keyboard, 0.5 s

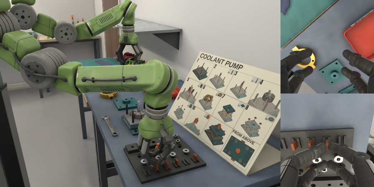R 36 439 575, -2 100 7, -94 0 -33, 1, tips 18 -8 146, 18 9 146, -18 6 145, -18 -6 145. L -58 311 1188, 0 100 0, 95 0 -32, 55, tips 19 35 146, 18 -36 146, -18 -35 147, -18 35 146. Base. Camera 481, 0 38 93, 100 1 0

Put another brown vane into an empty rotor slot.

R> r8 x1 L> x1
